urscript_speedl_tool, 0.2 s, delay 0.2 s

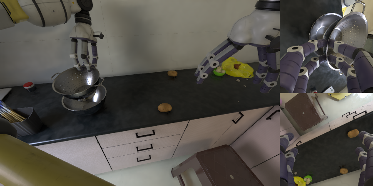R 370 271 398, 0 100 0, -97 0 25, 202, tips 29 -117 235, 29 116 235, -29 116 235, -29 -116 235. L -327 347 635, -5 90 -44, -12 -44 -89, 0, tips 29 14 234, 29 -10 233, -29 -8 234, -29 16 234. Camera 1452, 0 66 75, 100 0 0

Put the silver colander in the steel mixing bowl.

speedl(in_tool([0.000, -0.001, 0.000, 0.00, 0.00, 0.00]), a=5) # right
rq_move(0) # right
set_thumb([0.000, 0.000, 0.000]) # right
set_index([0.000, 0.000, 0.000]) # right
set_middle([0.000, 0.000, 0.000]) # right
set_ring([0.000, 0.000, 0.000]) # right
speedl(in_tool([0.002, -0.055, 0.111, -0.02, -0.02, 0.00]), a=5) # left
rq_move(255) # left
set_thumb([0.000, 0.000, 0.000]) # left
set_index([0.000, 0.000, 0.000]) # left
set_middle([0.000, 0.000, 0.000]) # left
set_ring([0.000, 0.000, 0.000]) # left
